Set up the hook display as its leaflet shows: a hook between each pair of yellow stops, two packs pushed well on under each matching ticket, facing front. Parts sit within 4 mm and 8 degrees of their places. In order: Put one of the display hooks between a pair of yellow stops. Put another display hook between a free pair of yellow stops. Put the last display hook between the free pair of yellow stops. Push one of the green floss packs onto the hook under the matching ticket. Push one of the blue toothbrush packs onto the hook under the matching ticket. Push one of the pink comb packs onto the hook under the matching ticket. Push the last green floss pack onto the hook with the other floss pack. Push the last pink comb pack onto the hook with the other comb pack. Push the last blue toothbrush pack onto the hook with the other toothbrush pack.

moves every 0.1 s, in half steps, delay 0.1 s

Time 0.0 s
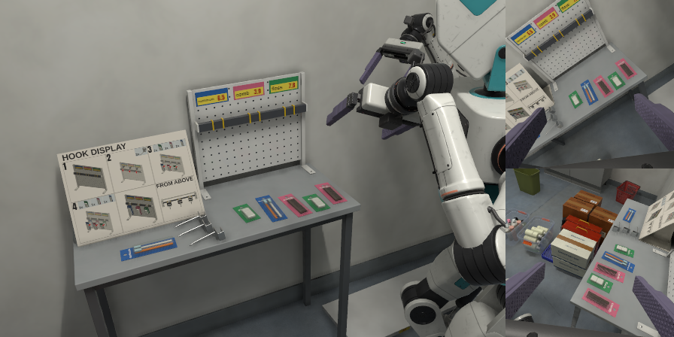C527 R599605592439563451435496576128e681625633 L556596482474560576594533507128e587612384

hold
B500500504
B500500516
B500500532
R499500498 B500500547
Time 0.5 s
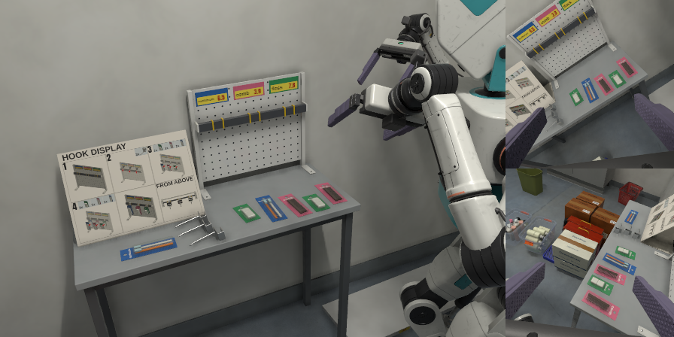C527 R596605590441563449433497574128e679625633 L557596479472560575594533510128e589612382

L501500497 B500500558
R499500498 L501500497 B500500565
R499500498 B500500569
B500500569
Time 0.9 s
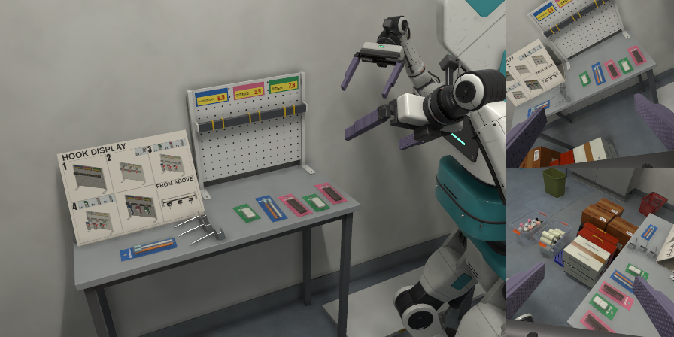C527 R581605577451563439420497561128e656625634 L563596461458560569591533527128e610612372

B500500565
L500500500 B500500557
B500500545
B500500531
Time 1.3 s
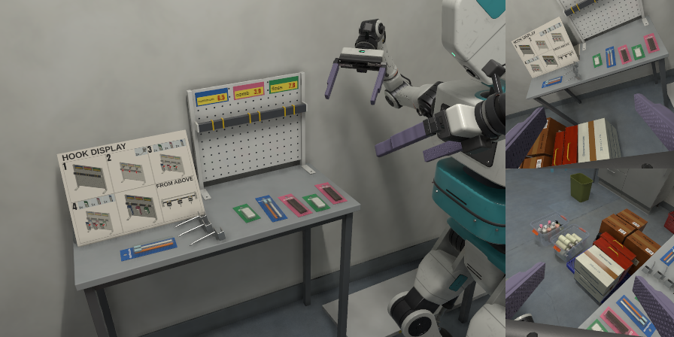C527 R568605561464563431410497544128e629625631 L572596443446560560584533543128e636612365

L499500503 B500500516
R502500504 B503500505
L499500503 B512500499
R498500501 B524500499
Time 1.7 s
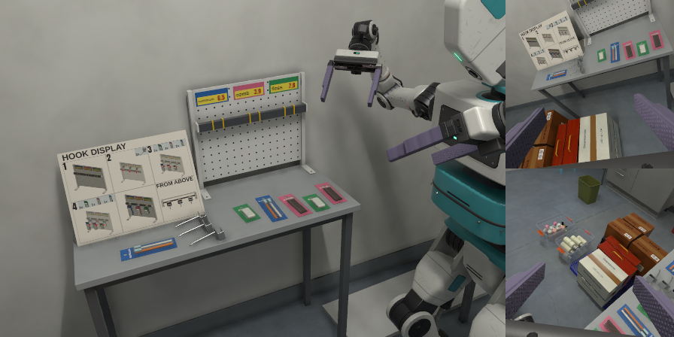C527 R565605557466563430409496541128e621625629 L574595439443560557582533547128e644612364

B535500500
B545500500
B553500500
B559500500
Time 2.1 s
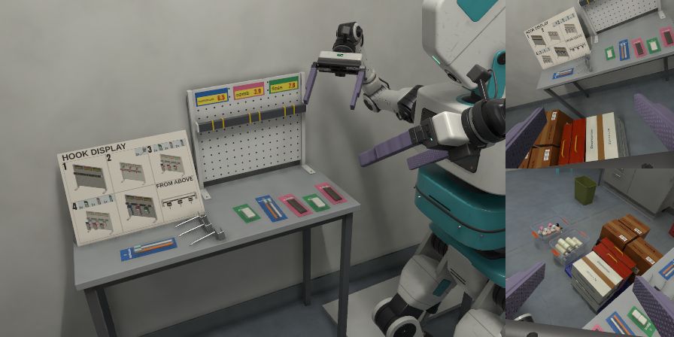C527 R549605552466563430409496541128e608625625 L557595435444560557582533547128e630612360

B563500500
B565500499
B564500499
B561500500
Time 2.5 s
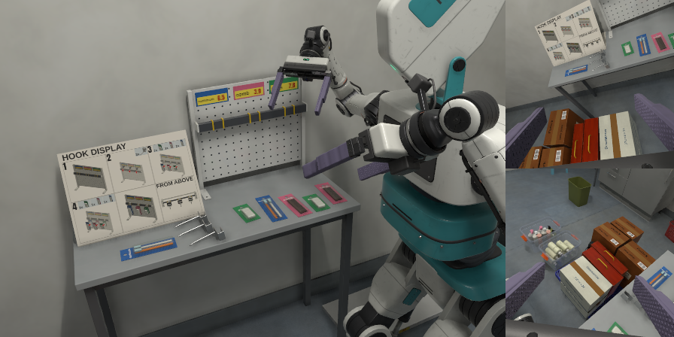C527 R522605544466563430409496541128e582625617 L530596427444560557582533547128e604612352

B556500500
B549500500
B540500500
B530500500
